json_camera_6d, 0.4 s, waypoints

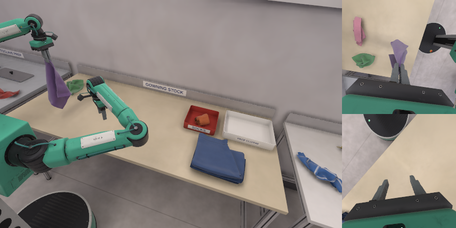R -412 3 1082, -7 78 63, -60 -53 59, 61. L -741 -325 1087, -7 78 63, -29 58 -76, 4. Base. Camera 901, 7 -78 -62
{"right": {"position": [-0.412, 0.003, 1.082], "rotation": [-0.795, 0.334, -0.507, -0.602, -0.535, 0.593], "gripper": 0.061}, "left": {"position": [-0.741, -0.325, 1.087], "rotation": [0.954, 0.237, -0.187, -0.293, 0.584, -0.757], "gripper": 0.004}, "base": [0.000, 0.000, 0.000]}

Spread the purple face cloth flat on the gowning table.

{"right": {"position": [-0.412, 0.003, 1.082], "rotation": [-0.795, 0.334, -0.507, -0.602, -0.535, 0.593], "gripper": 0.061}, "left": {"position": [-0.741, -0.325, 1.087], "rotation": [0.953, 0.239, -0.188, -0.296, 0.583, -0.756], "gripper": 0.000}, "base": [0.000, 0.000, 0.000]}
